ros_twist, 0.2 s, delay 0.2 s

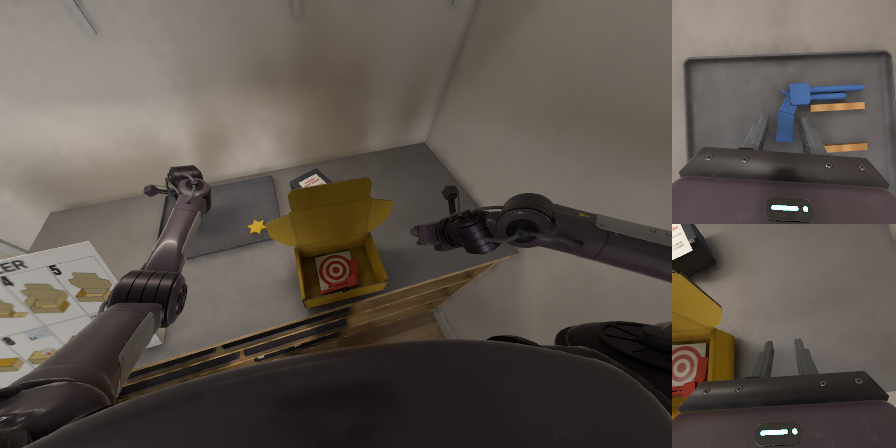R 436 -299 915, 57 5 -82, 9 -100 -1, 30. L 643 413 820, 0 41 -91, 100 0 0, 44. Base. Head -9 54. Camera 127 -12 1440, 57 -9 -82, -15 -99 0

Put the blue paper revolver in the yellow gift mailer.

right_twist: {linear: {x: 0.000, y: 0.000, z: 0.000}, angular: {x: 0.00, y: 0.00, z: 0.00}}
right_gripper: {position: 0.030}
left_twist: {linear: {x: 0.000, y: 0.000, z: 0.000}, angular: {x: 0.00, y: 0.00, z: 0.00}}
left_gripper: {position: 0.038}
cmd_vel: {linear: {x: 0.000, y: 0.000}, angular: {z: 0.00}}
head: {pan: 0.00, tilt: 0.00}
